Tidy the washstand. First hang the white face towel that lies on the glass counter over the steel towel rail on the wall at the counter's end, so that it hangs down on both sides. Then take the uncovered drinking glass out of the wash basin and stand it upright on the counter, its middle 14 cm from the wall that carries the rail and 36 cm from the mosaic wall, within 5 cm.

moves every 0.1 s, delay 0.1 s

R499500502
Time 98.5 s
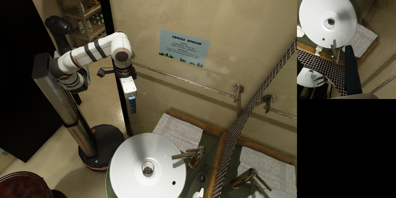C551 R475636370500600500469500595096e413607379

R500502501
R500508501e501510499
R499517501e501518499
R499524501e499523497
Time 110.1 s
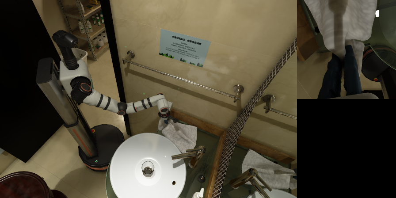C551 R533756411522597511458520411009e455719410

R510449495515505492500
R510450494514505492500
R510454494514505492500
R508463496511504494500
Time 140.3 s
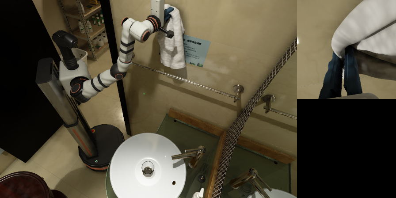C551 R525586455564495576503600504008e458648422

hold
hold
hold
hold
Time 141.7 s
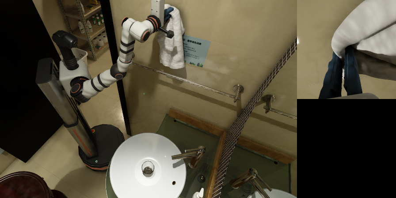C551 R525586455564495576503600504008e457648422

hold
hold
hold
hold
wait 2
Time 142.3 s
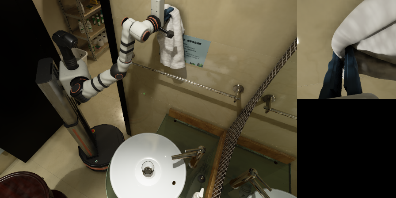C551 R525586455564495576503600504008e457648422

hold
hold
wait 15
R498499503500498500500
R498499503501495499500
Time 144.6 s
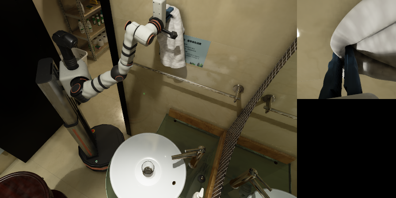C551 R525586456553488584506599511008e459649418

R497499504504491497500
R497499503504492497500
R497500503503493498500
R498500503502495499500
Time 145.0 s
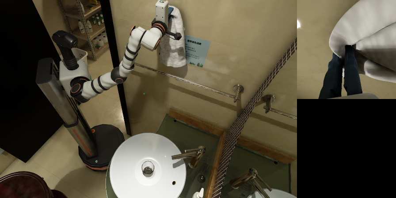C551 R525586456542482589508598517008e459649416

R498499502502498499500
hold
R498499503
hold
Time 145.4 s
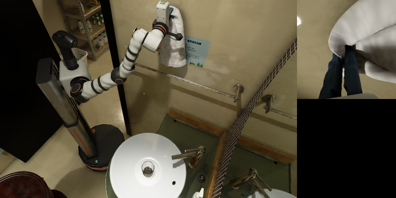C551 R525586456541480589508598518008e459649415

hold
hold
hold
hold
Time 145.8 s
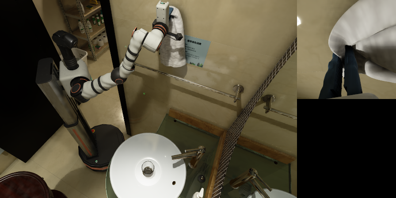C551 R525586456541480589508598518008e459650415

hold
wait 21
R498500503
R497508503499499500500
R496516503
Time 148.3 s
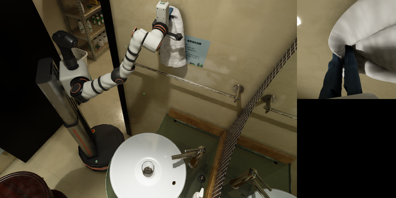C551 R524587456540481589508598517008e460651415

R497520503499500501500
R497521504
R496521504498499500500
R496521504498499501500
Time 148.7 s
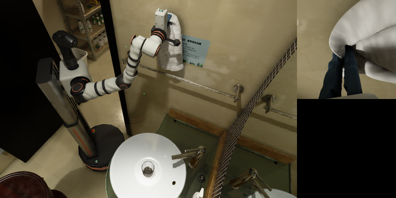C551 R523596457541483590507599515008e464663415

R498523503497499501500
R500526502496500501500
R504530499496501502500
R509532496495501503500
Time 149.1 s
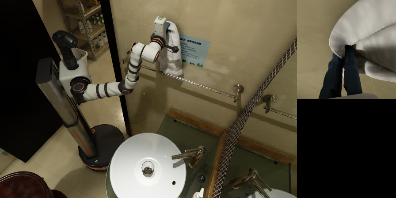C551 R524607457542488590506599511008e466673413

R514532491494501503500
R519532486494502503500
R523530484494502503500
R524528484494503503500
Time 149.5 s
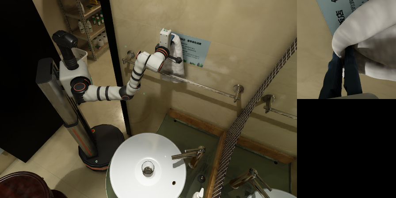C551 R532621451544496590501600503008e467678408

R524527484494503502500
R523528485495503502500
R523528486495503503500
R522527486494503503500
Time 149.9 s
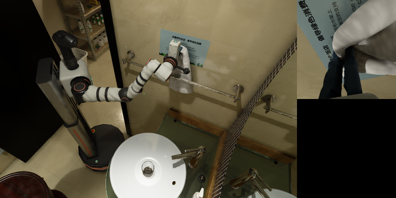C551 R544634443548504588498600496008e466676405

R518522488495503502500
R513516490496502502500
R506508495
hold
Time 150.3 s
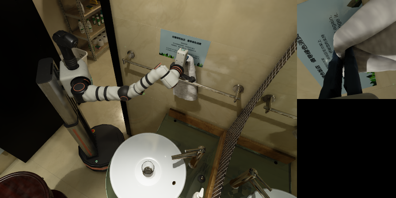C551 R550642439549510586495600492008e466672405

hold
hold
hold
hold
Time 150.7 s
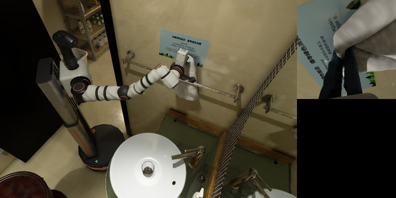C551 R550642439550510586495599491008e466672405

R497499501
R496499502
hold
hold
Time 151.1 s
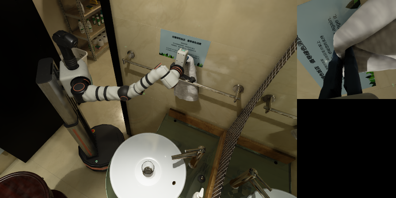C551 R550642439550510586495599491008e466673405

hold
hold
hold
hold
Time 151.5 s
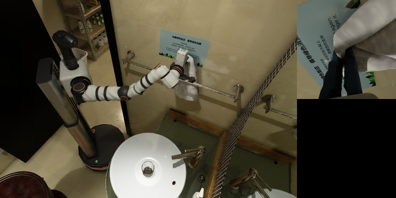C551 R550642439549510586495599491008e466673405

hold
hold
hold
hold
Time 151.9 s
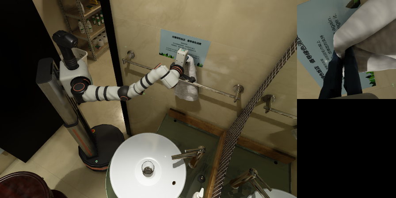C551 R550641439549510586495599491008e466673405

hold
hold
hold
hold
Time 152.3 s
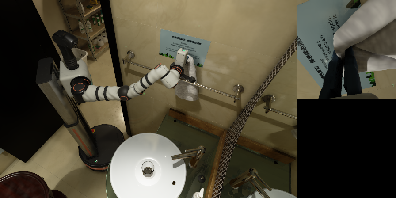C551 R550641439549510586495599491008e466673405

hold
hold
hold
hold
